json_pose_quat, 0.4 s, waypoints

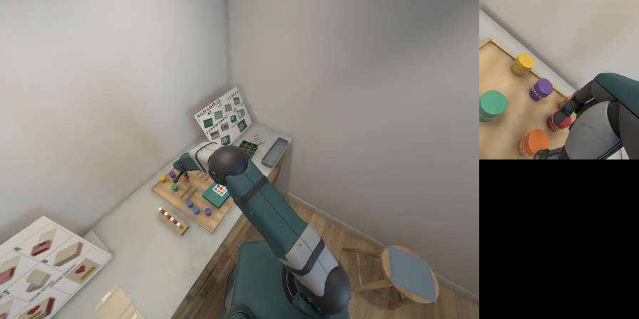R 452 567 74, 3 -2 -100, 55 84 0, 25, tips 15 19 125, 16 75 126, 6 43 74. Base. Head 9 51. Camera 16 185 815, 62 10 -78, 16 -99 0
{"arm": {"position": [0.452, 0.567, 0.074], "rotation": [0.017, 0.285, 0.958, -0.005], "gripper": 0.025, "thumb": [0.015, 0.019, 0.125], "index": [0.016, 0.075, 0.126], "middle": [0.006, 0.043, 0.074]}, "base": [0.000, 0.000, 0.000], "head": [0.159, 0.890]}

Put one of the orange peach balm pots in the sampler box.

{"arm": {"position": [0.451, 0.567, 0.058], "rotation": [0.017, 0.286, 0.958, -0.004], "middle": [0.006, 0.043, 0.075]}}
